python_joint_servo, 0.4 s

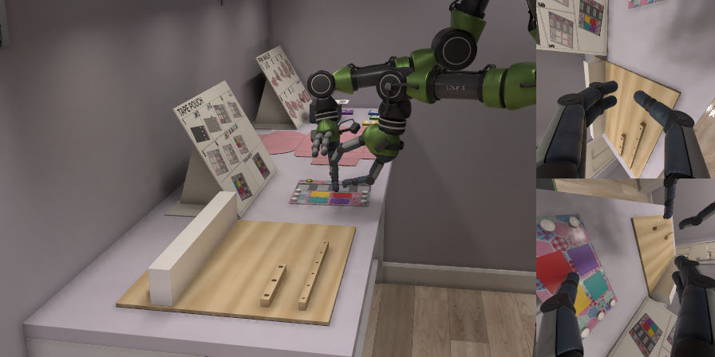R joints -19 14 68 15 -91 -80, 452 55 87, -26 77 -59, 7 62 78, 126, tips 0 -75 145, 12 74 147, -12 74 147. L joints -14 -32 119 -4 -80 28, 366 208 124, 72 18 -67, -65 -16 -74, 22, tips 0 20 145, 12 -19 147, -12 -19 147. Torso joints 777. Base. Camera -81 1583 562, 40 -87 -29, -91 -41 -3
right.servo_j([-0.332, 0.236, 1.184, 0.257, -1.589, -1.397])
right.gripper.move(0.126)
right.move_thumb(0.000, -0.075, 0.145)
right.move_index(0.012, 0.074, 0.147)
right.move_middle(-0.012, 0.074, 0.147)
left.servo_j([-0.238, -0.554, 2.079, -0.063, -1.403, 0.485])
left.gripper.move(0.022)
left.move_thumb(0.000, 0.020, 0.145)
left.move_index(0.012, -0.019, 0.147)
left.move_middle(-0.012, -0.019, 0.147)
torso.move(0.777)
base.move(0.000, 0.000, 0.000)

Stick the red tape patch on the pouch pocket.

right.servo_j([-0.255, 0.203, 1.321, 0.291, -1.710, -1.447])
right.move_thumb(0.000, -0.076, 0.145)
right.move_index(0.012, 0.073, 0.146)
right.move_middle(-0.012, 0.073, 0.146)
left.servo_j([-0.240, -0.554, 2.078, -0.064, -1.403, 0.486])
left.gripper.move(0.078)
left.move_thumb(0.000, 0.049, 0.145)
left.move_index(0.012, -0.048, 0.147)
left.move_middle(-0.012, -0.047, 0.147)
